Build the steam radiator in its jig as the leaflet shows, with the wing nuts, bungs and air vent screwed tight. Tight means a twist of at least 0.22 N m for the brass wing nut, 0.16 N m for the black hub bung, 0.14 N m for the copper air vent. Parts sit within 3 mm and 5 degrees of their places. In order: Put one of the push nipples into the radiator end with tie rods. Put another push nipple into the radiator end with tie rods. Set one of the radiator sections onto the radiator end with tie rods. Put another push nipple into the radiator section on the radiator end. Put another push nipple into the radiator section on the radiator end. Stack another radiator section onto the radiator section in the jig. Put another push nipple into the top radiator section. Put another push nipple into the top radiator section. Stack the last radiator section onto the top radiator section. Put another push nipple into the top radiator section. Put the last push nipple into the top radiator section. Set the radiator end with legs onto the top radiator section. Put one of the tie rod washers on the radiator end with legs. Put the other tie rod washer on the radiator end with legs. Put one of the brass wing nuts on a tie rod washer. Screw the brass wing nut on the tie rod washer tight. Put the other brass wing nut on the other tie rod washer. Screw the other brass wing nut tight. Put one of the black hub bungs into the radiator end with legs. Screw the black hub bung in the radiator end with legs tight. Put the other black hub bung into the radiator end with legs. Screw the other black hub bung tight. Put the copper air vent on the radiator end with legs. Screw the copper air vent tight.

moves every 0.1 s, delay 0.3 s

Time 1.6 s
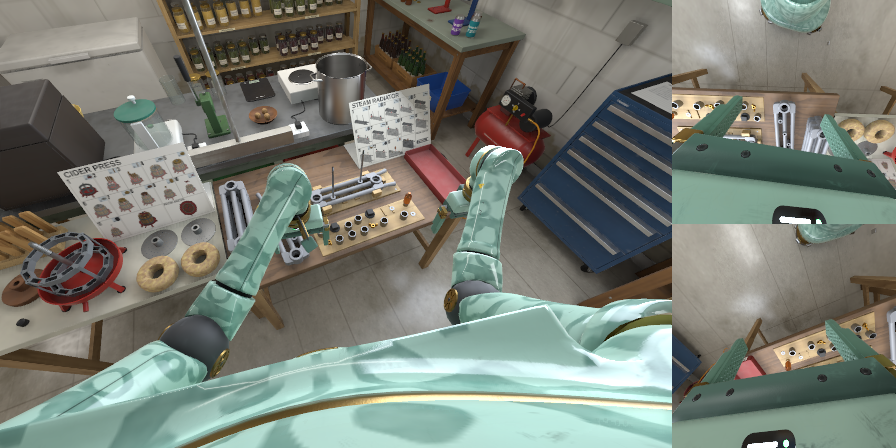C555 R581649351500600499402500479110e557608284 L478644334500600501402500479110e450602268 E488556

hold
L495500497
L487502493
L475504486
L464505480
L455507476
L450508473
R500499499 L448508472e467511469
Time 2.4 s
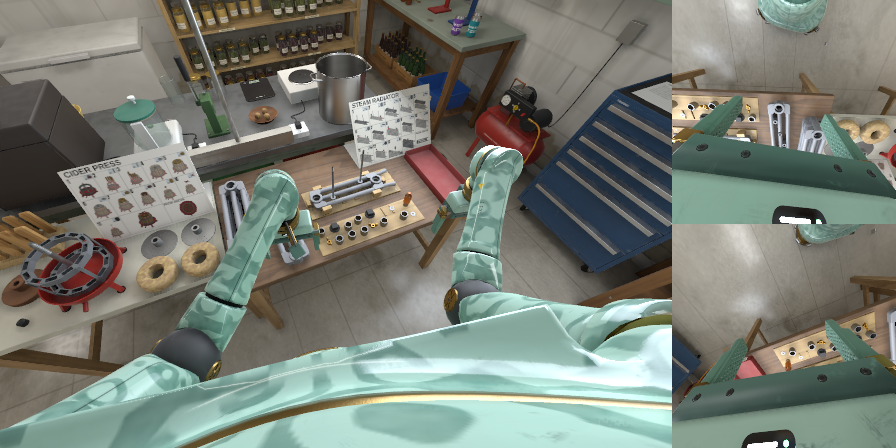C555 R581650351500600499402500479110e557608284 L471645330500600501402500479110e447605264 E488556

L448508472499500500500e464507469
L447509471
L447509471
L447508471
L447508472
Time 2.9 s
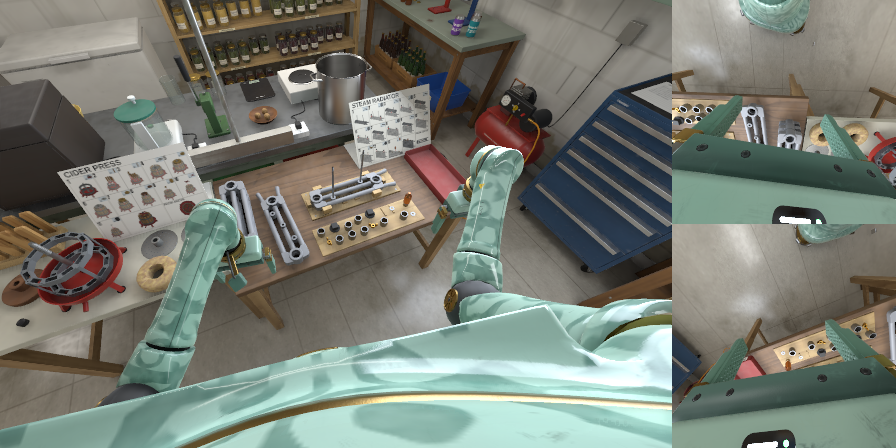C555 R581649350500600499402500479110e557608284 L444650316500600501402500479110e431612248 E488556

L448508472
L448508472
L449508472e475490470
L452507473e480490473
L457507476e483489477
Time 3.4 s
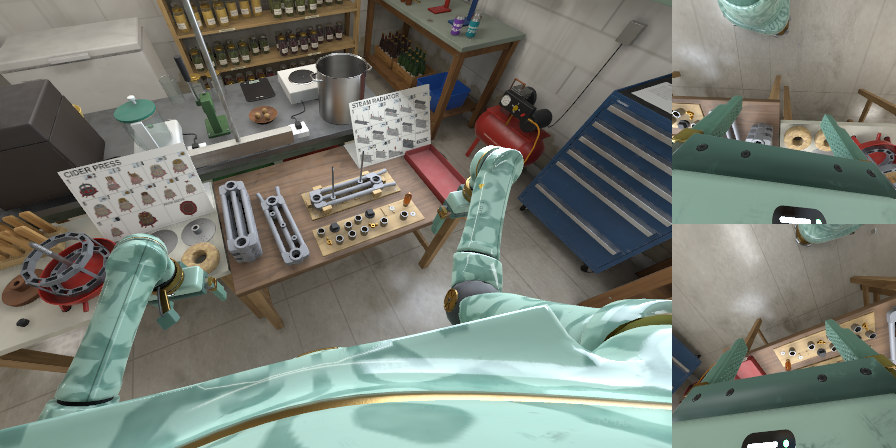C555 R581649350500600499402500479110e557608284 L416654300500600501402500479110e413610230 E488556

L463506480e486490482
L472504485
L481502489
L489501494500499500500
hold
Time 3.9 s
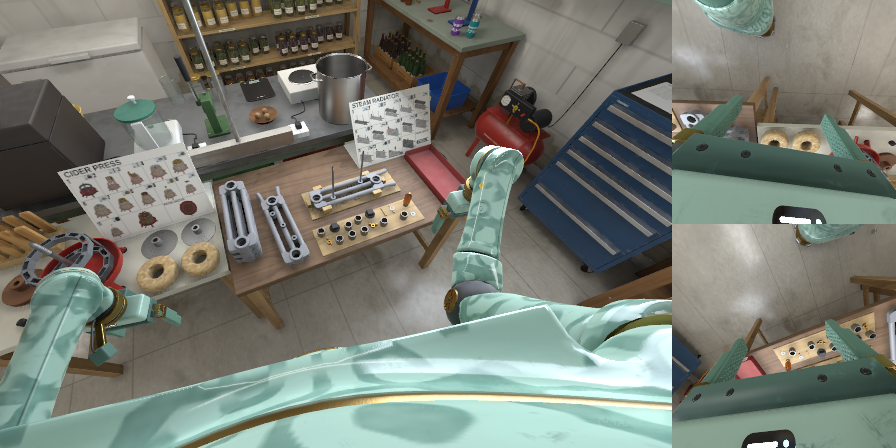C555 R581649351500600499402500479110e557608284 L393658288500600500402500480110e402604216 E488556

hold
hold
hold
L500500499
R502502498499500498500
R508506495497500495500
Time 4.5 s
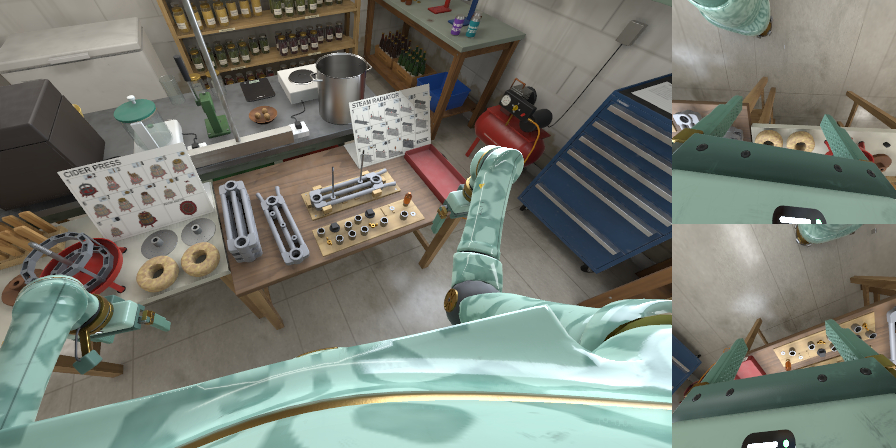C555 R581649350500600499402500479110e557608284 L389658286500600500402500479110e400603214 E488556

R515511489495499490500
R523515484493498484500
R530518479491496479500
R537518476489494474500
R543515475487490468500
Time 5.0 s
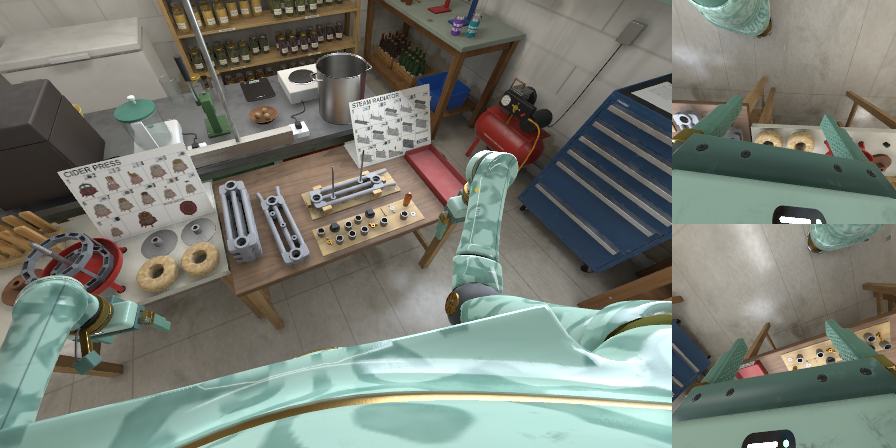C555 R586653347512599493403510478110e558608283 L389658285500600500402500479110e400603213 E488556

R543509480488484465500
R536502492489477467500
R521497510490469471500
R499494533491461478500
R473492554492454486500
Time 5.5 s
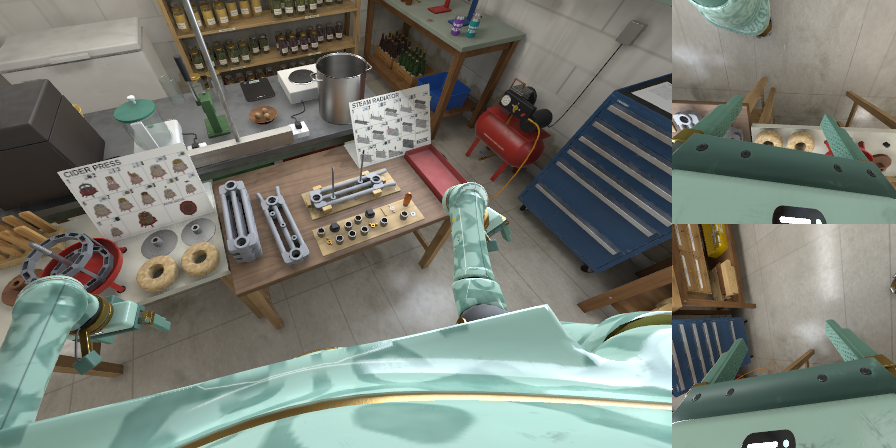C555 R607660336563575483427551454110e562612275 L389658285500600500402500479110e400603213 E488556

R447491568493448491500
R423489573493444493500e501499503
R403487568494441493500e502498504
R390483558497438490500e502498503
R389475545501438482500
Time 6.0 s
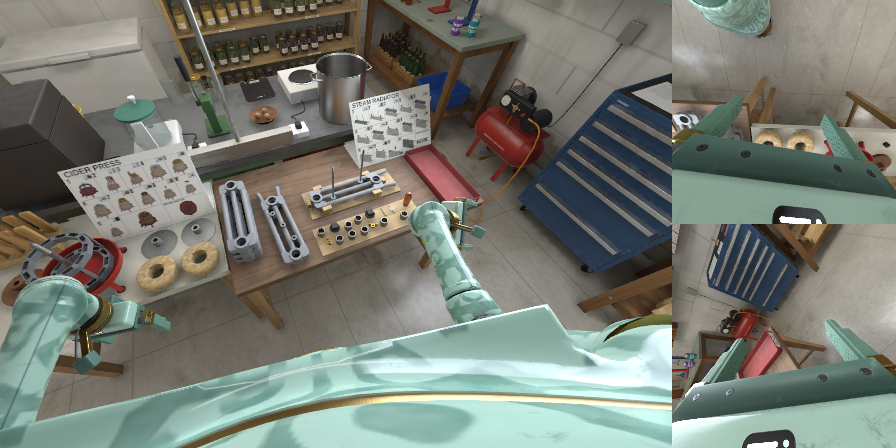C555 R594657361577553536502554416110e564613271 L389658285500600500402500479110e400603214 E488556

R405465533507441469500e510499503
R432456525514446454500e517498502
R451452518521450440500e524497503
R458458509524453430500e527495504
R454470498525454425500e527493506
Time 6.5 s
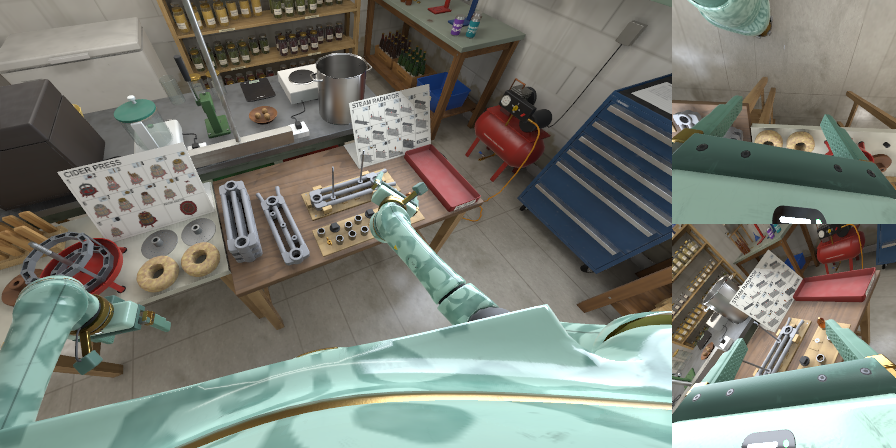C555 R542644387521533592591528469110e565612274 L389658285500600500402500479110e400603214 E488556

R450484487525456424500e526490509
R451497479526457425500e525488512
R460509474527458427500e525487515
R476521472527460430500e525486515
R492530472526461431500e524484515
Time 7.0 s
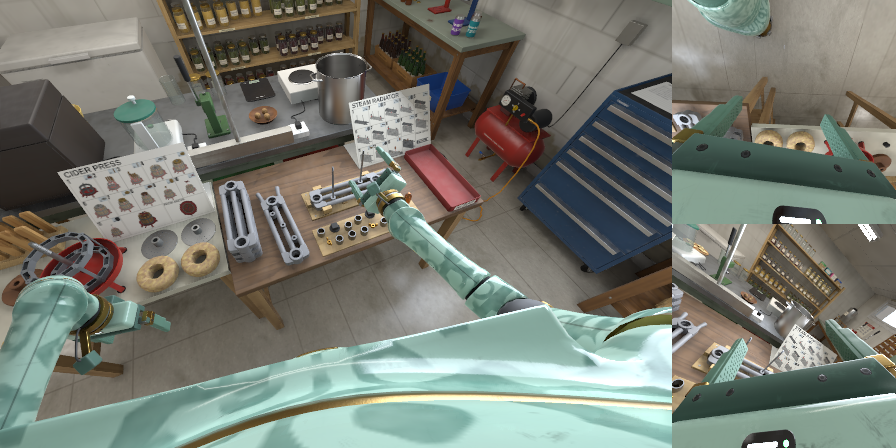C555 R517629387456507590542413527110e577609277 L389658285500600500402500479110e400603214 E488556

R508535475522463436500e522483515
R520536480514467444500e519483517
R527536483504473454500
R529532484493482465500
R530527483484491474500e507482522
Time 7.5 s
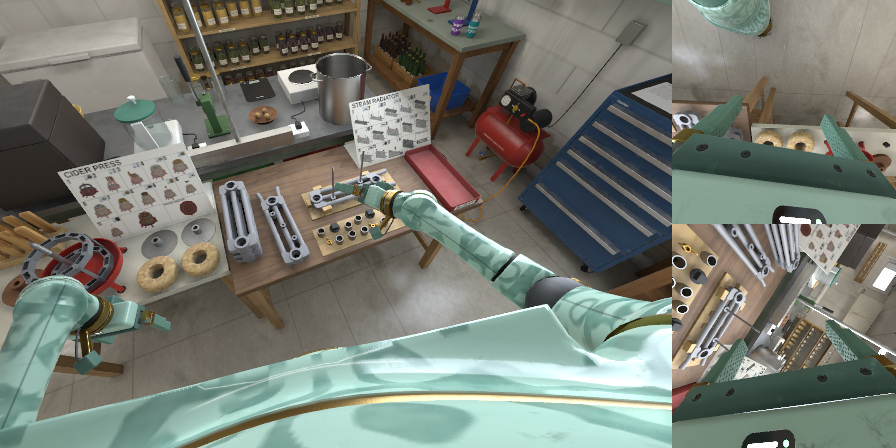C555 R512644373435550558427437472110e588602283 L389658285500600500402500479110e400603214 E488556

R531521482480498479500e506480523
R534516483479502482500e505480522
R534511484480505483500e503481520
R534507486483506484500e502483517
R534503489486506485500e502485514
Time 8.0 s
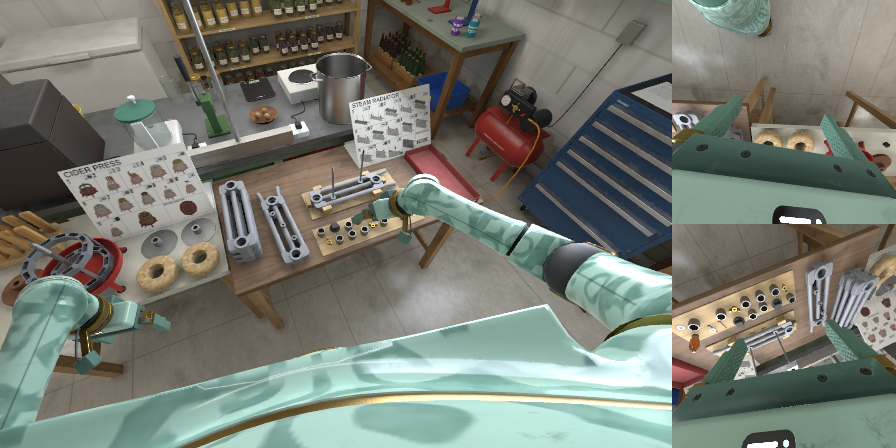C555 R528659364463588530411475462110e594593293 L389658285500600500402500479110e400603214 E488556

R530499490488506487500e502487512
R527497492490505489500e502488510
R523497495493504491500e501490508 L500499500
R517497497495503493500e500493506
R511498497496502495500e499496505
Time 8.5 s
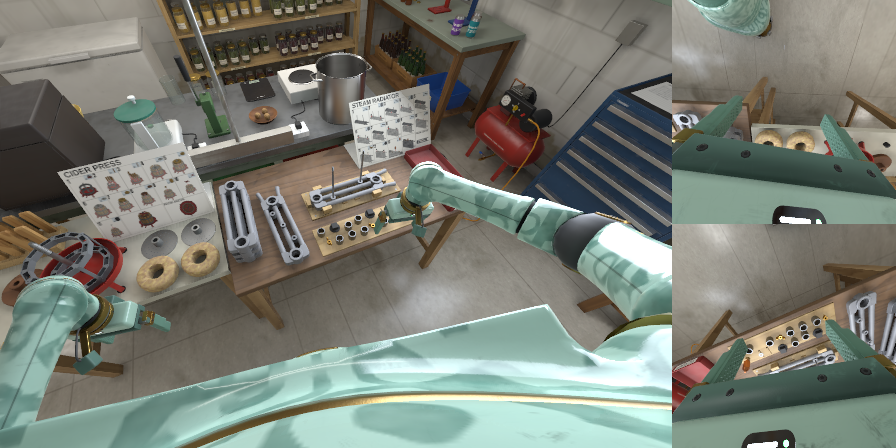C555 R546662358490599507403492477110e596585301 L389658285500600500402500479110e400603214 E488556

R505498498498501497500
R502499499
hold
hold
hold
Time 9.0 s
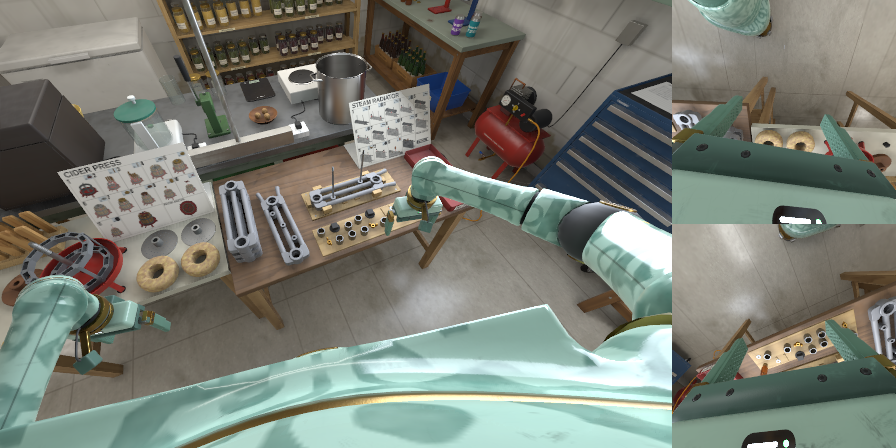C555 R552661356500600500402500481110e596581304 L389658286500600500402500479110e400603214 E488556

R500499500
hold
Re501502501 Le499503501
hold
Re503504501 L500499500e498506501
Re503504501 Le497506500
Re504506501 Le496507500
Re503506501 Le496507501
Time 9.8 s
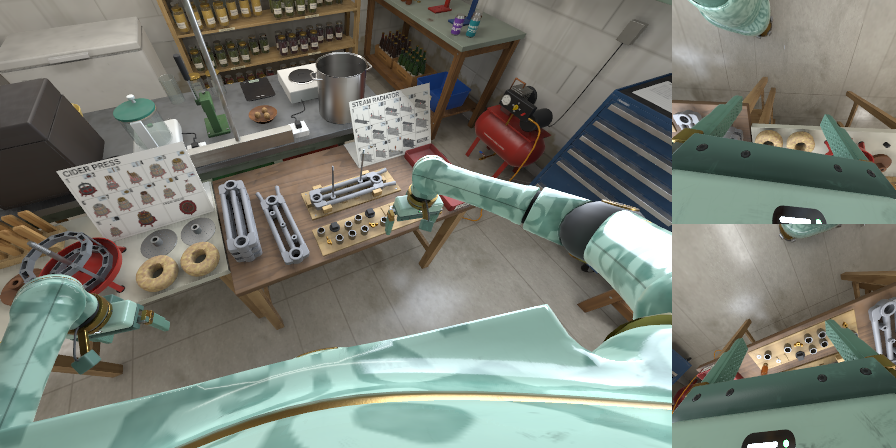C555 R553660356500600500402500481110e597581304 L389657286500600500402500479110e400602214 E488556

Re504507501 Le495508501
R500499500e504507502 L500499500e494509501
Re505507502 Le493509501
Re505508502 Le492509501
Re505509502 Le492510501
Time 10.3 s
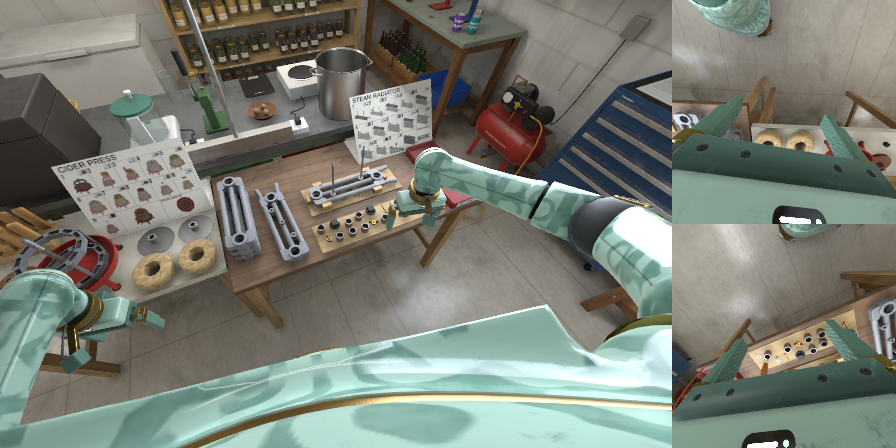C555 R553654356500600500402500482110e599578304 L389651285500600500402500479110e398600213 E488556

Re505510502 Le491510502
Re505510502 L500499500e489509502
R500499499e505511502 Le488509502
Re505511503 Le487509502
Re505511503 Le485508502
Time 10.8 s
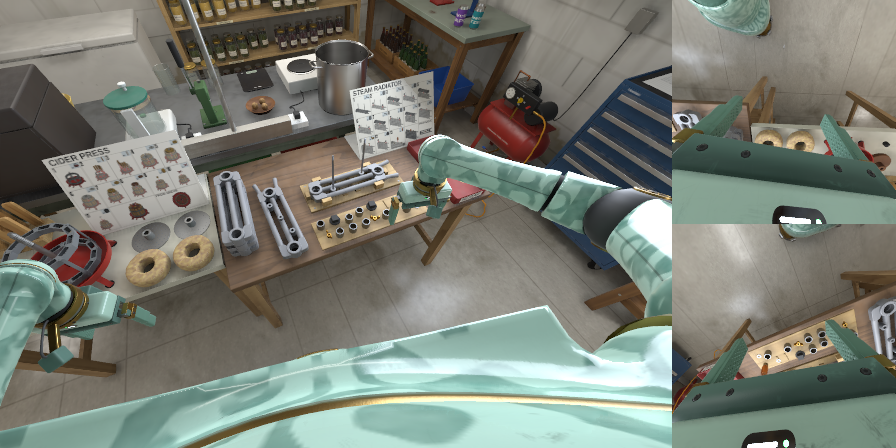C555 R553645356500600501402500482110e602574305 L389643285500600500402500479110e394597213 E488556

Re504512503 L499499500e484507503
Re504511503 Le484505503
Re504511504 Le484504503
Re504512504 Le484504503
Re504512504 Le484503503
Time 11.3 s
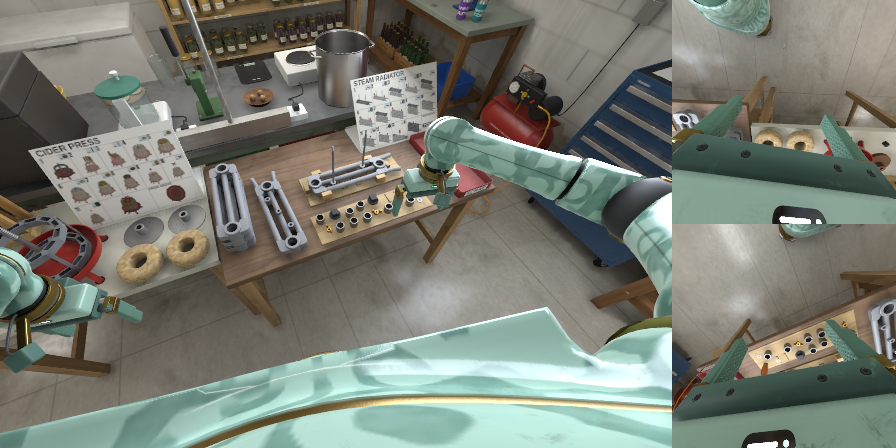C555 R553634355500600501402500482110e605569305 L389631284500600500402500479110e387591213 E488556

Re503511504 Le484502503
Re503511504 Le485501504
Re503511504 Le486501504
Re503511504 Le487501504
Re503512504 L500500500e488501504
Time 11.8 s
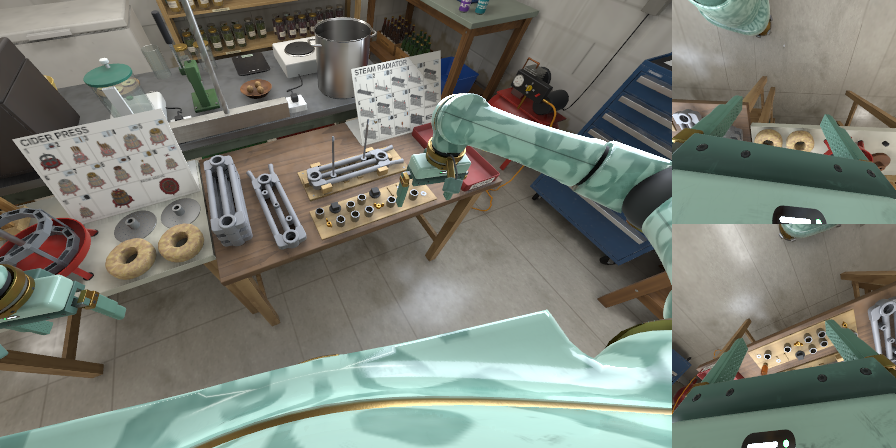C555 R553622353500600501402500482110e608564305 L389620283500600500402500479110e378581213 E488556

Re503512504 Le488500504
Re503511505 Le489500504
R500500499e502511505 L500499500e490500503
Re502511505 Le491501503
Re502511505 Le492502503
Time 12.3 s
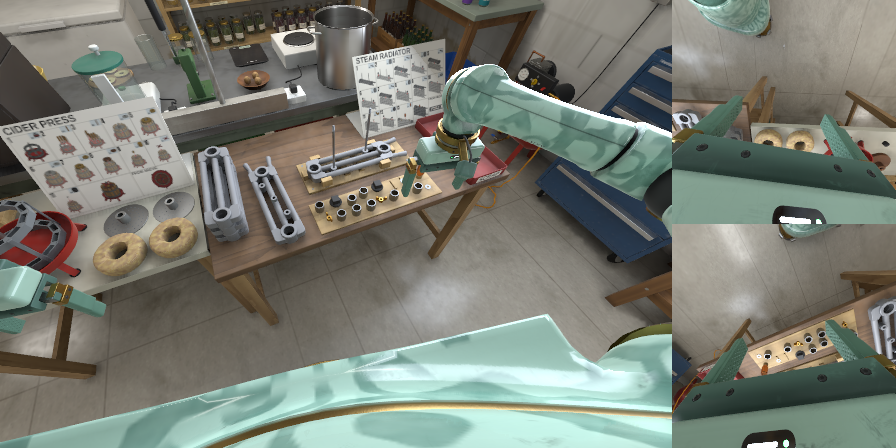C555 R554611351500600501402500482110e610558305 L390608280500600500402500479110e372570212 E488556

Re502511505 Le493502503
Re501510505 Le494502503
Re501509505 L500500500e495503503
Re501509505 Le495504503
R501501499e501510505 Le496506503
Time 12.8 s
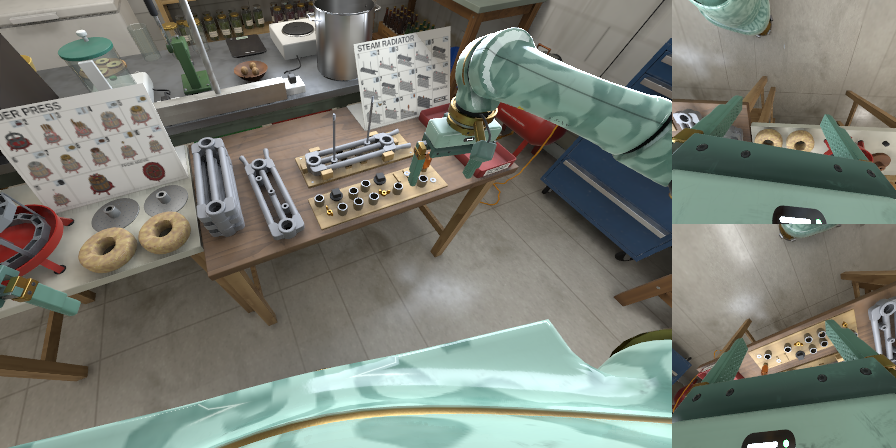C555 R554599348500600500402500482110e612553305 L390596278500600500402500479110e368559211 E488556

Re501510505 Le497508503
Re501509505 Le497508504
Re500509506 Le497509504
R500500500e500509506 Le497510505
Re500508505 Le498509505
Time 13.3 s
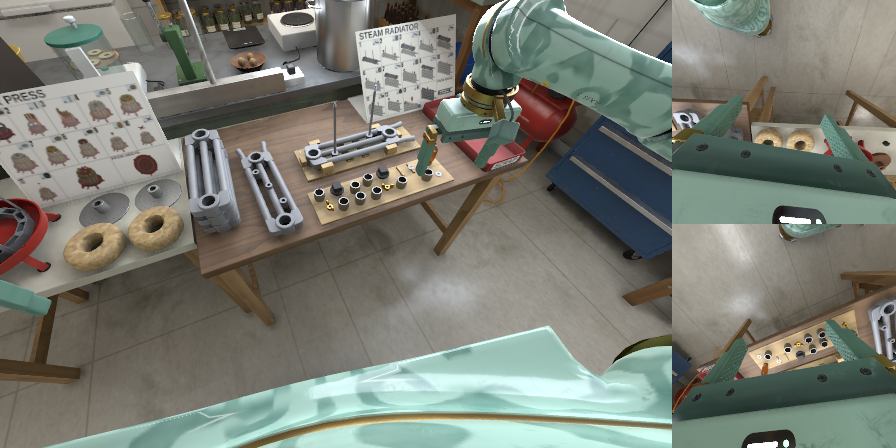C555 R555589345500600500402500482110e613547304 L391586275500600500402500479110e366552210 E488556

Re500507504 Le498508504
Re500505504 Le498507503
R500501499e500505504 Le499506503
Re500505503 Le499505503
hold
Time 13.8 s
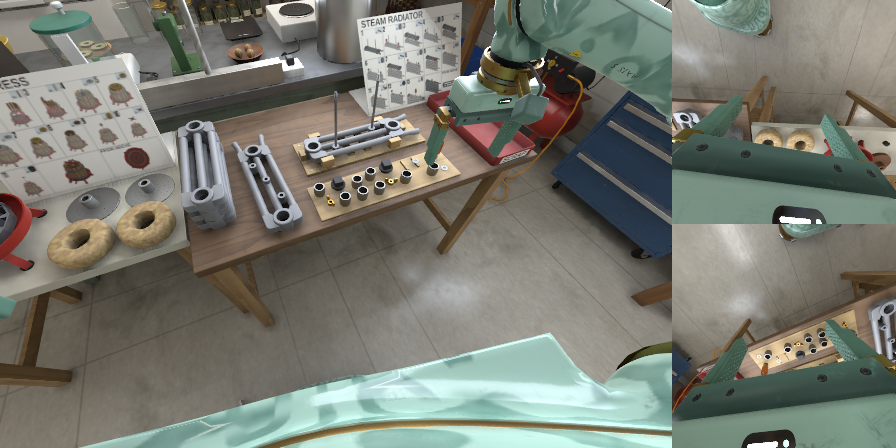C555 R555579342500600500402500482110e614542304 L392576271500600500402500479110e365547209 E488556

Re499503502 L500501500e499504502
Re499503502 Le499505502
Re500503502 Le499504501
R500501500
L500500499
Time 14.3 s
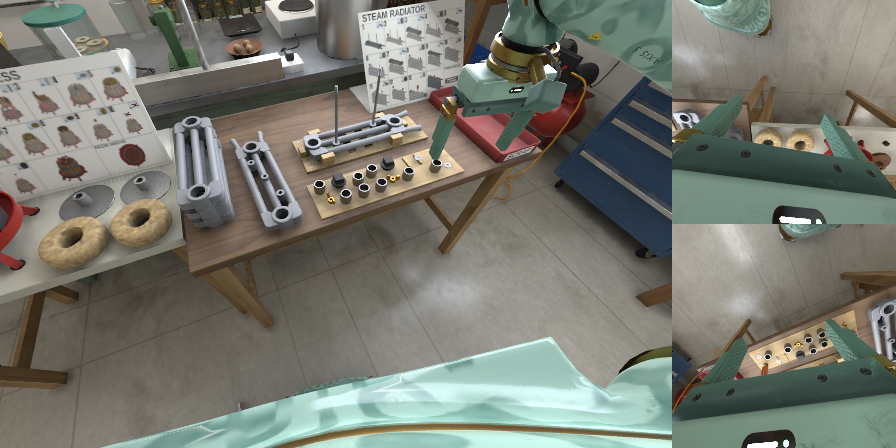C555 R556575340500600500402500482110e615540303 L392572270500600500402500479110e365545209 E488556

R500499500
hold
R500500500
hold
hold
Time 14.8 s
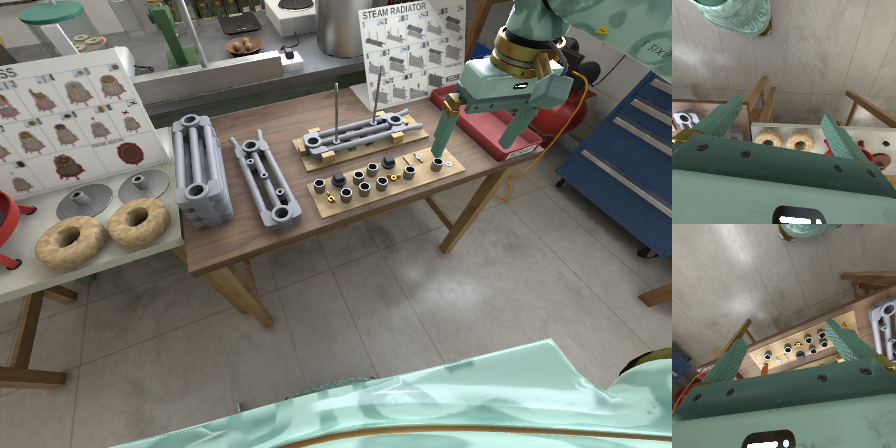C555 R556573340500600500402500482110e615539303 L392571269500600500402500479110e365544208 E488556

B501500501
B503500504
B507501509
B511502514
B514502518
B517502522
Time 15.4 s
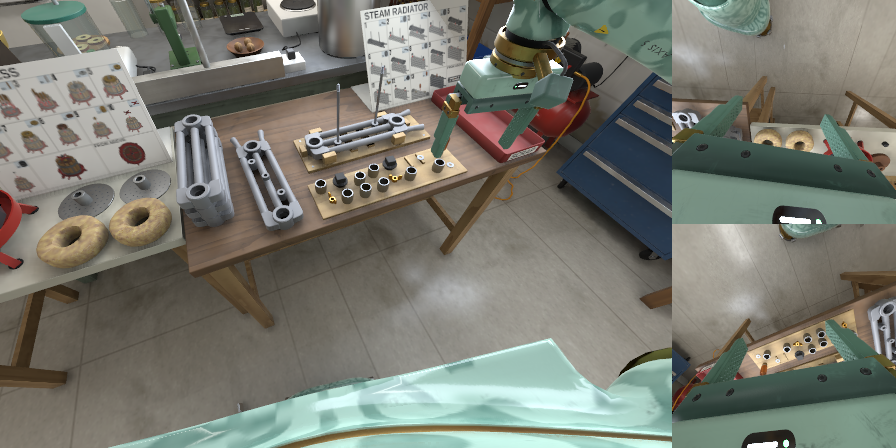C555 R556573340500600500402500482110e615539302 L392571269500600500402500479110e365544209 E488556

B520503526
B523504529
B525504532
B527504534
B529505537
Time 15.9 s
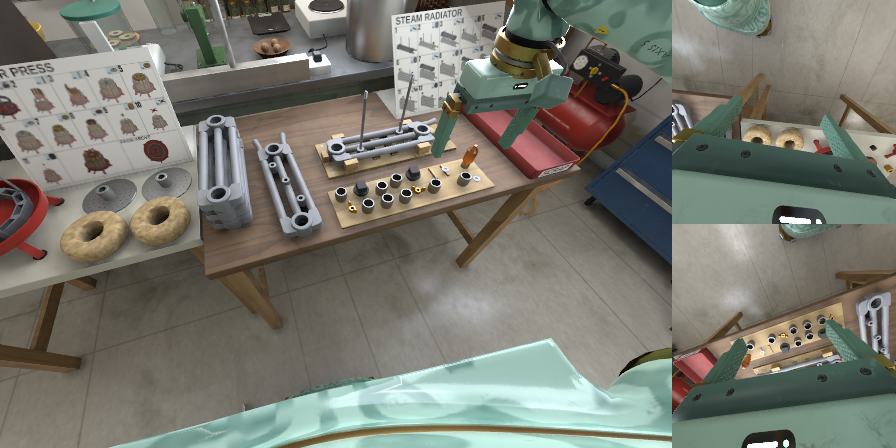C555 R556573340500600500402500482110e616539301 L392571269500600500402500479110e365544209 E488556

B529505538
B530505538
B530505538
B530505538
B529504537
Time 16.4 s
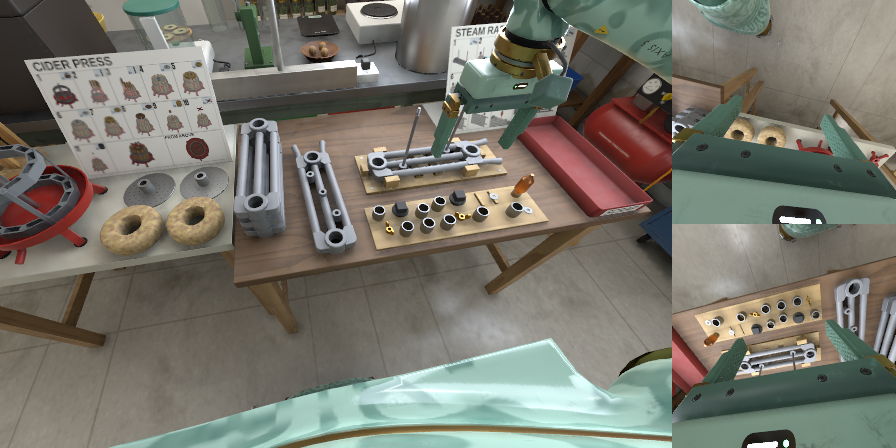C555 R556574340500600500402500482110e617539300 L392571269500600500402500479110e366544208 E488556

B527504536
B525504533
B524504530
B522503527
B518503523
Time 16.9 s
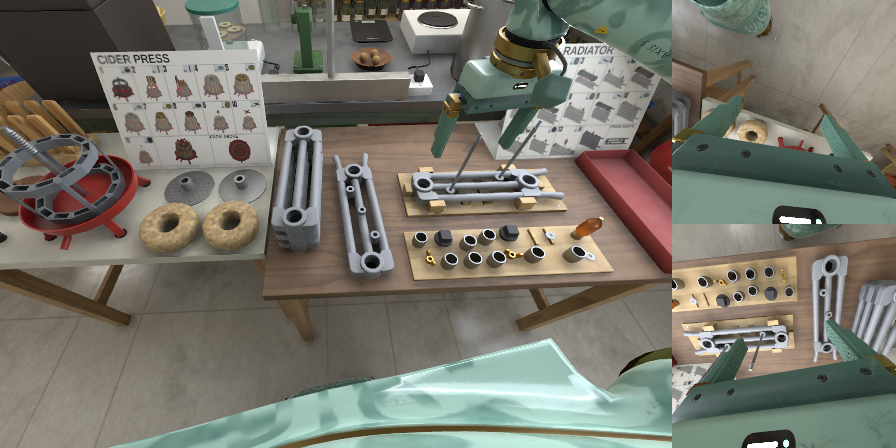C555 R556574340500600500402500482110e616539300 L392571269500600500402500479110e365544208 E488556

B515503519
B511502515
B508501510
B504500505
hold
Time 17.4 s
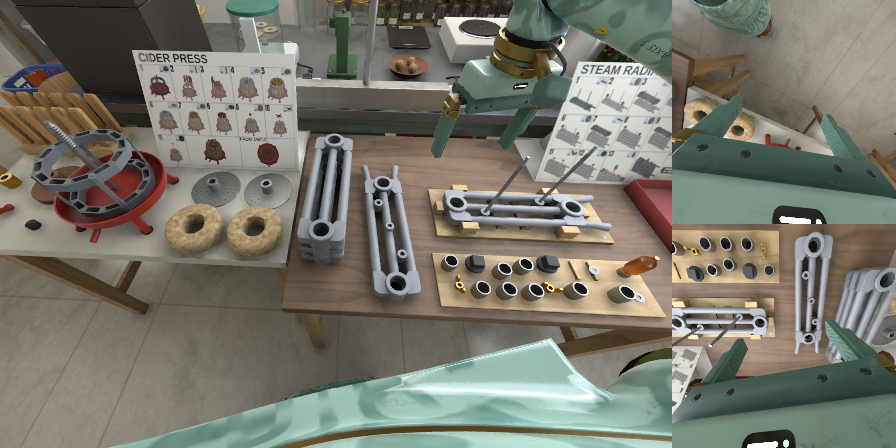C555 R556573340500600500402500482110e616539302 L392571269500600500402500479110e365544208 E488556

hold
hold
hold
hold
hold
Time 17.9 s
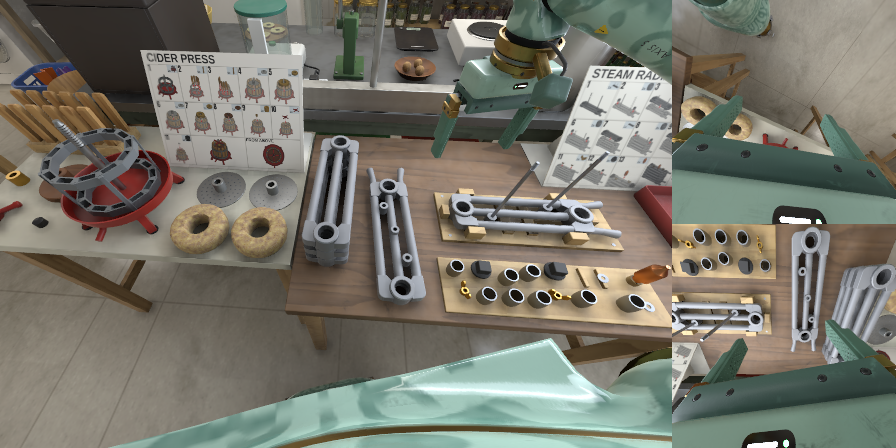C555 R556573340500600500402500482110e615539303 L392571269500600500402500479110e365544208 E488556

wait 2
E498499
E481491
E452478
E419463
E398454
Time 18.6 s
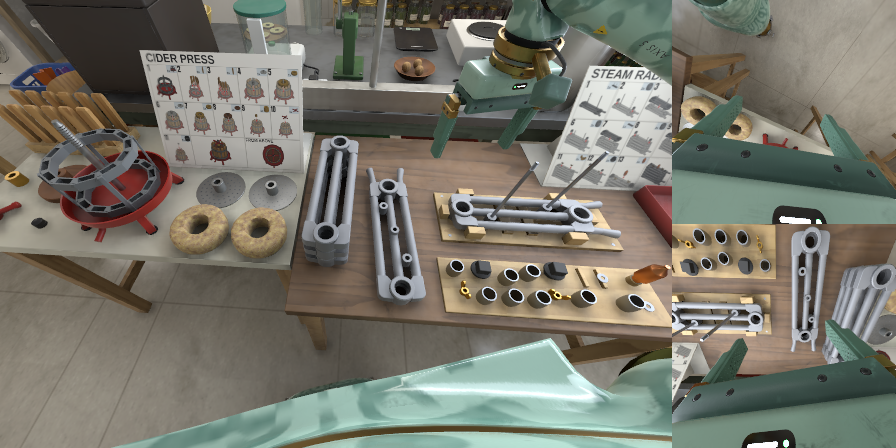C555 R555574340500600500402500481110e615539304 L392571269500600500402500479110e365544207 E488556

E394452
E411460
E443474
hold
hold
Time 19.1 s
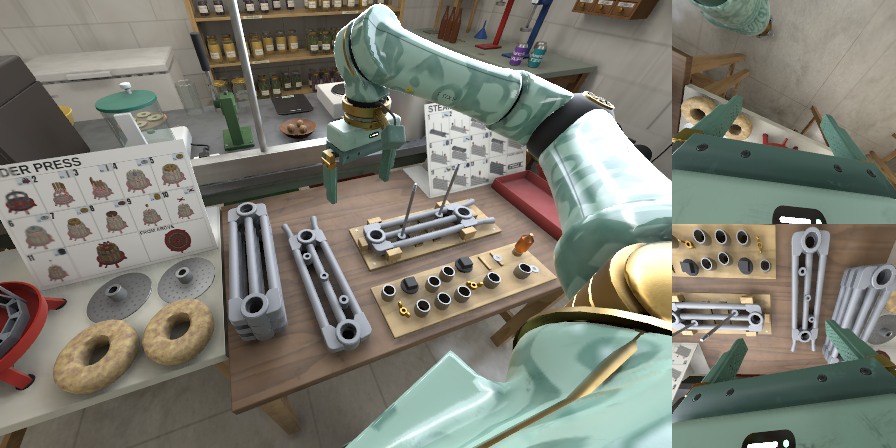C543 R505577351500600500420500441110e574542344 L388574216500600500421500438110e391548149 E462544

hold
hold
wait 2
R509504501500500500460
R520510503500500500460
R534516506500499500460
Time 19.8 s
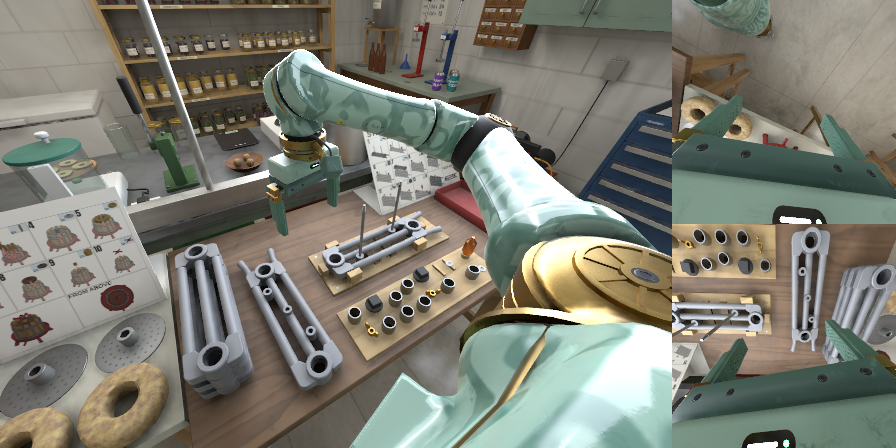C540 R488578350500600500429500430110e557543352 L392575199500600500431500428110e404549133 E454540

R544521508500499500476
R550525509500499500500
R554527510500499500500
R555528510
R555527509500499500500
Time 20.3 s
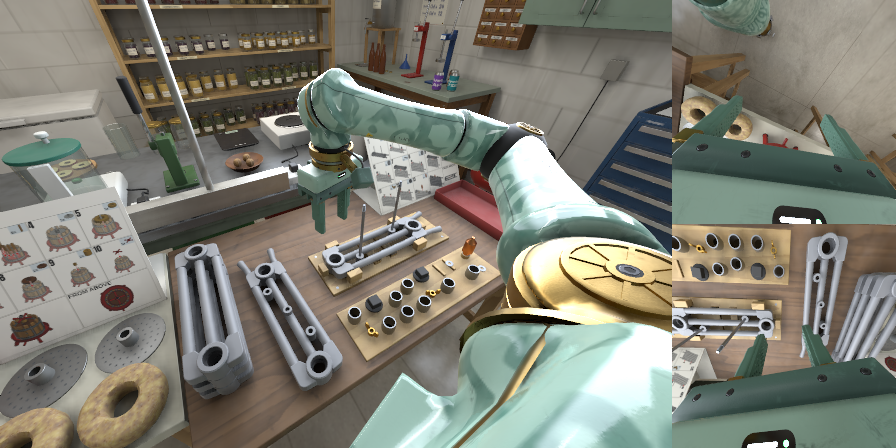C540 R501584352500600500430500429046e572546348 L392575199500600500431500428110e404549133 E454540

R555527510
R554527510500498500500
R554527510
R555527510500499500500e520487473
R555527510500499500500e517492476
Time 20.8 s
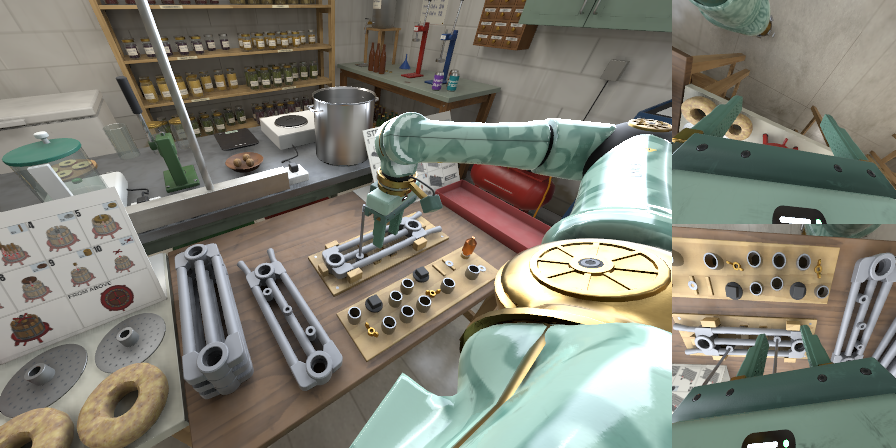C540 R531600358500600500431500428046e598538332 L392575199500600500431500428110e404549134 E454540

R555528511
R554527510500499500500
R555527510
R553527510501498500500
R550525510e503506496
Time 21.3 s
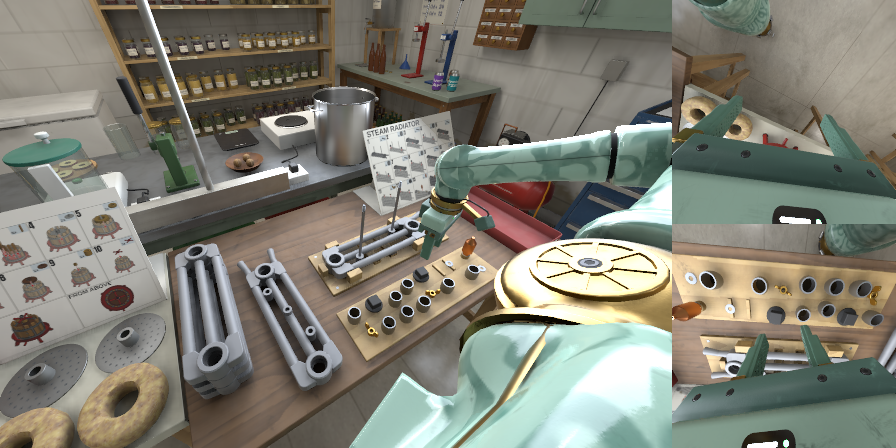C540 R560615364499600500433499426046e608531318 L392575199500600500431500428110e404549134 E454540

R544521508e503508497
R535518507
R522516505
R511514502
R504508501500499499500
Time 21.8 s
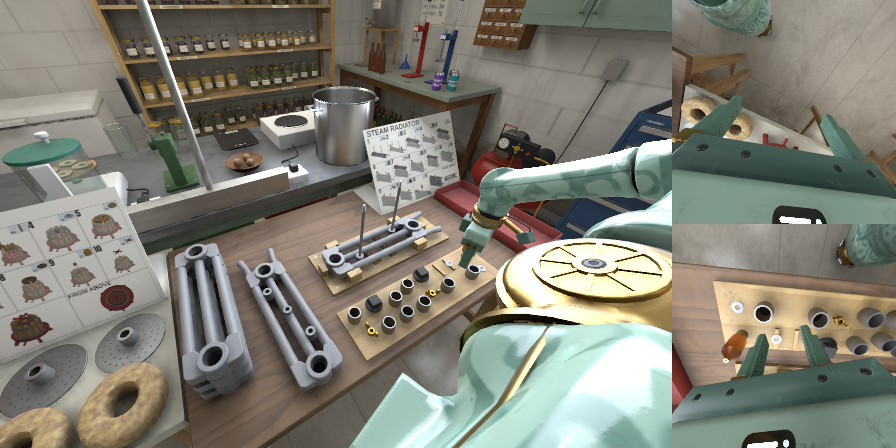C540 R588629368499600500435499424046e611532314 L392575199500600500431500428110e404549133 E454540

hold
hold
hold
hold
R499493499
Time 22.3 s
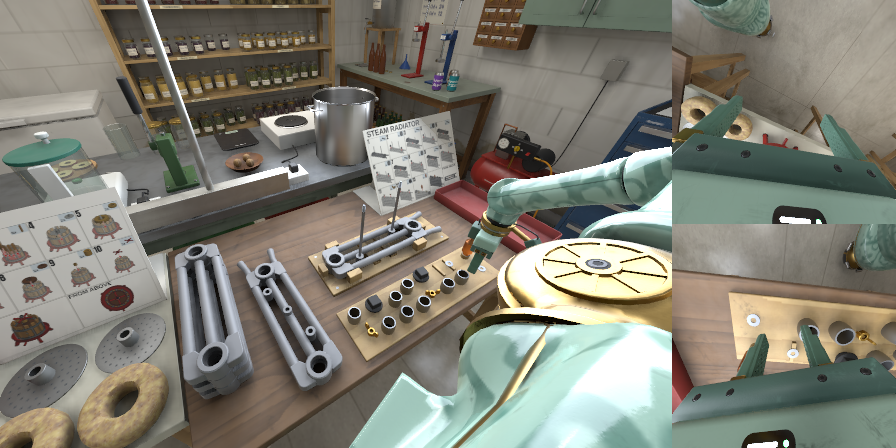C540 R595635370500600500435500424046e610534316 L392575199500600500431500428110e404549133 E454540

R497487498500498500500
R492489496500494500500
R486496493500489501500
R482501491500485500500
R482505491501485500500
R487508494500489500500
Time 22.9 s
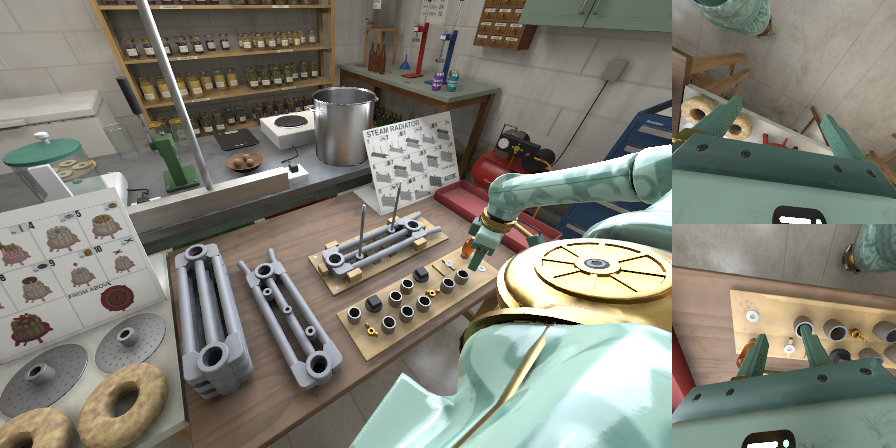C540 R593632369500600500438500421046e611533315 L392575199500600500431500428110e404549134 E454540

R493510497500494500500
hold
R499502499
hold
hold
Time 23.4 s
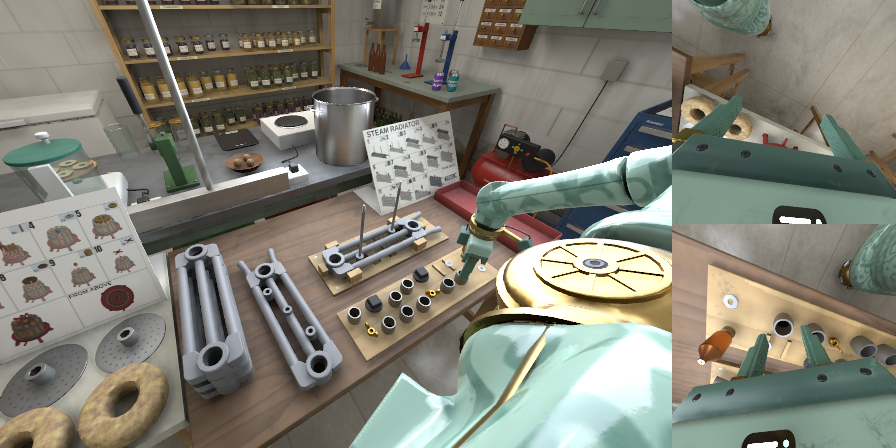C540 R586635366500600500457500410046e610533316 L392575199500600500431500428110e404549134 E454540

R502507500
R503514500
R502516500e497509506
R501513500
R501507500
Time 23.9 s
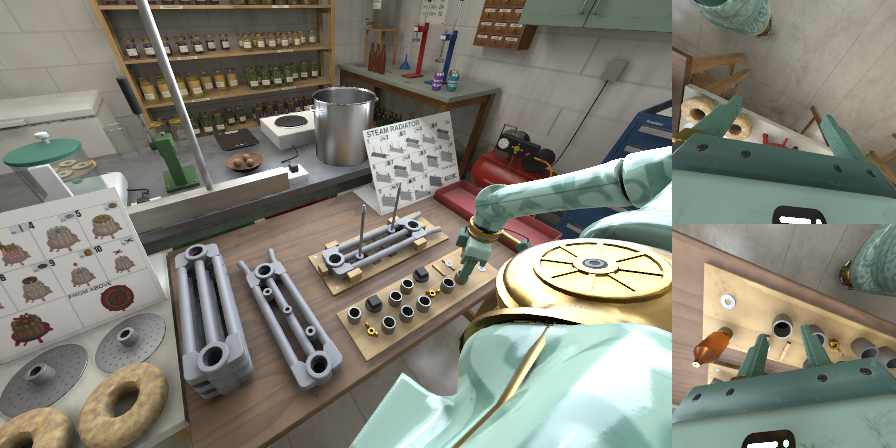C540 R586636365500600500457500410046e610534316 L392575199500600500431500428110e404549134 E454540

R501502500500500500460
R500500500500500500460
R500500500500500500466
hold
R500498500
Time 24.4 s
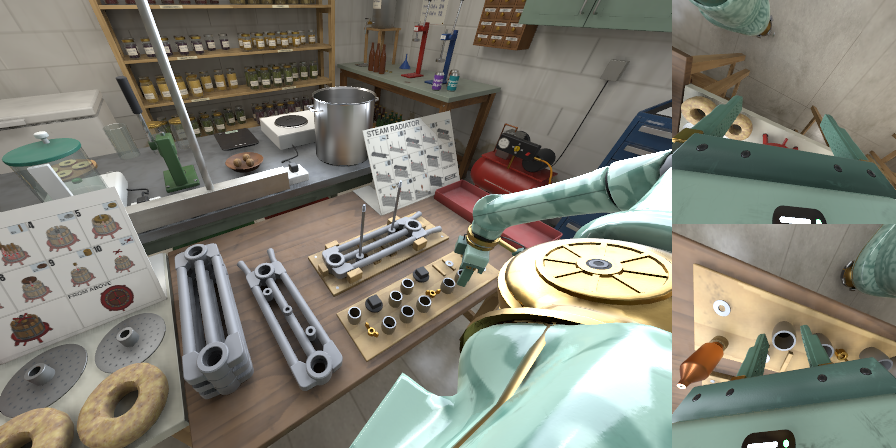C540 R586642365500600500457500410034e609536318 L392575199500600500431500428110e404549134 E454540

R499490502
R497481505
R494469511
R491463518
R486469529500498500500
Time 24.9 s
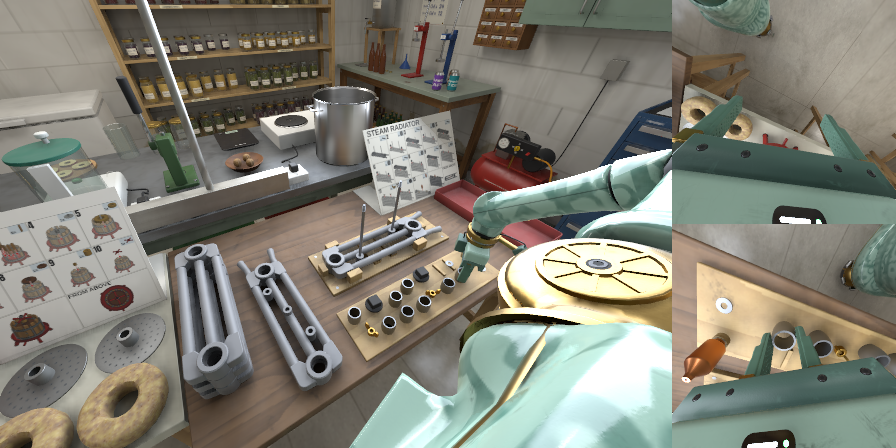C540 R586639366500600500457500410032e609536318 L392575199500600500431500428110e404549133 E454540

R481480539500497500500
R477490547500496500500
R475497552500496500500
R474499553501495500500
R475500551501495500500
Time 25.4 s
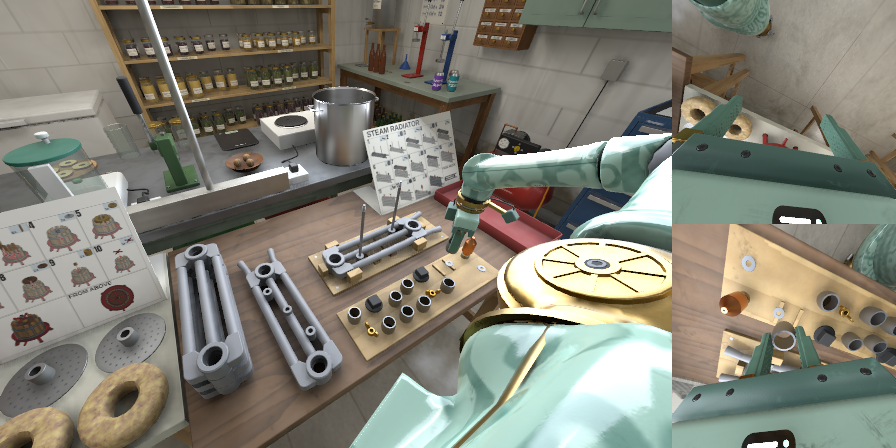C540 R579625381500600500460500409032e607535321 L392575199500600500431500428110e404549134 E454540

R479500543501496500500
R482499536501497500500
R487499527502498499500
R492500517
R497499509501499500500
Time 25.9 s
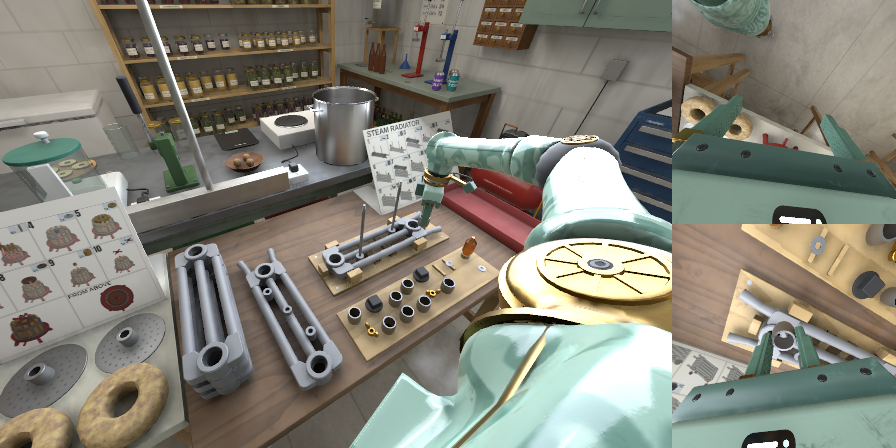C540 R566624406499600499467498406032e588547339 L392575199500600500431500428110e404549133 E454540

R499499503
hold
hold
R501507500
R502515500
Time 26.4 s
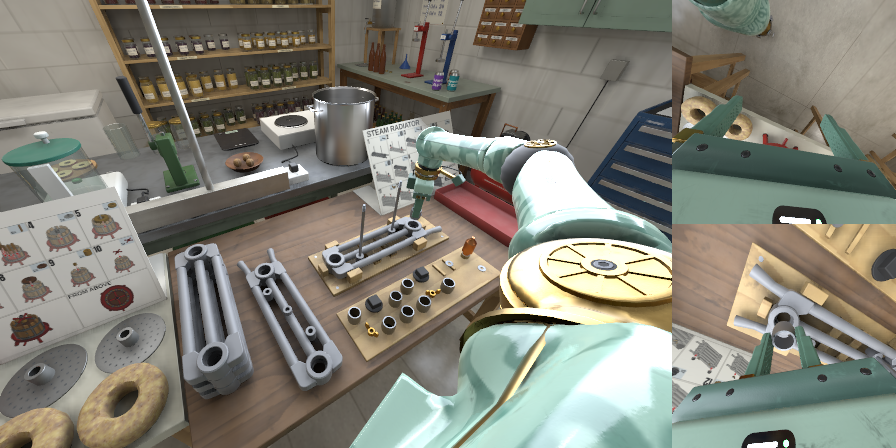C540 R563624413499600500469500405032e579550345 L392575199500600500431500428110e404549133 E454540

R501519499500500499500e493504503
R501519499
R500516500
R501513500
R500507500
